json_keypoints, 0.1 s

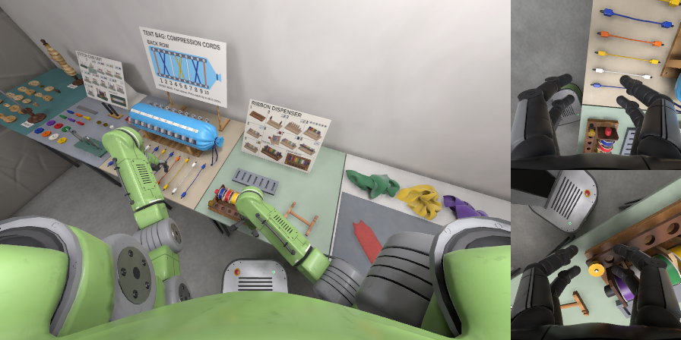R 303 16 67, 0 0 -100, 78 62 0, 50, tips 18 -33 146, 18 33 147, -18 33 147, -18 -33 147. L 466 422 187, 10 13 -99, 96 -28 6, 69, tips 18 43 147, 18 -43 147, -18 -43 147, -18 43 147. Base. Head 0 57. Camera 102 1 813, 54 0 -84, 0 -100 0
{"right": {"points": [303.6, 16.3, 186.5, 275.9, -5.4, 66.6, 331.0, 38.3, 66.5], "thumb": [18.4, -33.3, 146.4], "index": [18.4, 33.1, 146.8], "middle": [-18.4, 33.3, 146.6], "ring": [-18.4, -33.5, 146.6]}, "left": {"points": [454.1, 406.8, 305.1, 508.7, 409.9, 189.4, 423.0, 434.5, 184.1], "thumb": [18.2, 42.7, 146.7], "index": [18.4, -42.6, 146.6], "middle": [-18.4, -42.5, 146.7], "ring": [-18.4, 42.6, 147.0]}, "base": [0.0, 0.0, 0.000], "head": [0.002, 0.999]}

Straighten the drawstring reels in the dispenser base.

{"right": {"points": [301.6, 17.0, 195.1, 273.8, -4.8, 75.1, 329.0, 39.1, 75.0], "thumb": [18.4, -33.3, 146.3], "index": [18.4, 32.8, 147.0], "ring": [-18.4, -33.1, 146.6]}, "left": {"points": [454.2, 406.9, 305.1, 509.0, 409.9, 189.3, 423.0, 434.6, 184.0], "thumb": [18.2, 42.3, 146.8], "index": [18.4, -42.3, 146.6], "middle": [-18.4, -42.2, 146.8], "ring": [-18.4, 42.3, 147.0]}, "head": [-0.001, 0.999]}
